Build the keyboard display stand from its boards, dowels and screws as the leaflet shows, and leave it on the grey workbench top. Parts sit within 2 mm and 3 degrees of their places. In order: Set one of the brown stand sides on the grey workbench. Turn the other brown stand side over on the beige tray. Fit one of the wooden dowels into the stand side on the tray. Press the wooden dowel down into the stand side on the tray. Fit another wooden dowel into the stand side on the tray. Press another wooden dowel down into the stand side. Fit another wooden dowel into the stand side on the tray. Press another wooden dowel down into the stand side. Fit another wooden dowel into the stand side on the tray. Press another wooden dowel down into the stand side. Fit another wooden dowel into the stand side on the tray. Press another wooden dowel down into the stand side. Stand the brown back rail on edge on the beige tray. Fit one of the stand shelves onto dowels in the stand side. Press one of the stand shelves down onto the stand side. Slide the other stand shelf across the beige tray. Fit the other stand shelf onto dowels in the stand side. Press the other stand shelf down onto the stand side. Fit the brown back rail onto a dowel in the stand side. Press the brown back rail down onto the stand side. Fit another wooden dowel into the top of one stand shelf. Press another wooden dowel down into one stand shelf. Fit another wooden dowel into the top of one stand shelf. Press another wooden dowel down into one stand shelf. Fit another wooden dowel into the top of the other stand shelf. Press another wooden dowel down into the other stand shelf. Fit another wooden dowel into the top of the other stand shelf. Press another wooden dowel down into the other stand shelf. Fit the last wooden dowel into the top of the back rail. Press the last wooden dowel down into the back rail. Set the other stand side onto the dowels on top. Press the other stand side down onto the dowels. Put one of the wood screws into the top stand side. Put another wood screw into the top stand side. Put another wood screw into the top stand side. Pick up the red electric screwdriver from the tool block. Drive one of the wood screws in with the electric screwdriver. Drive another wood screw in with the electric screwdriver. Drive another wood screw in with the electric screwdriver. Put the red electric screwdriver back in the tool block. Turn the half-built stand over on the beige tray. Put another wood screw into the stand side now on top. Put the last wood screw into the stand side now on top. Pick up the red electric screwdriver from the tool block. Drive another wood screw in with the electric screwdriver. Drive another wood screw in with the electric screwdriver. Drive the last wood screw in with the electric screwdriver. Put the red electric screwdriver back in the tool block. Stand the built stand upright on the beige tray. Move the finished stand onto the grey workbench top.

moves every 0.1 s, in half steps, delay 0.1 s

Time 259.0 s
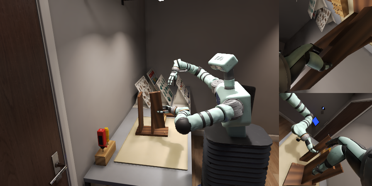C518 R560611629484595474450469419081t513489603i518589604m503589606e631603702 L532650595401509507494510401012t514473604i519448605m503447605e557632500

L540520534487516517500e495504532
L520522516493508508500
L508522502
L503522497
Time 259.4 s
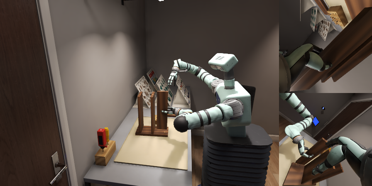C518 R560611630484595474450469419081t513489603i518589604m503589606e631602702 L539654602401500516484500401012t514473604i519448605m503447605e556634504

L501516496
L502506499
L502498499
hold
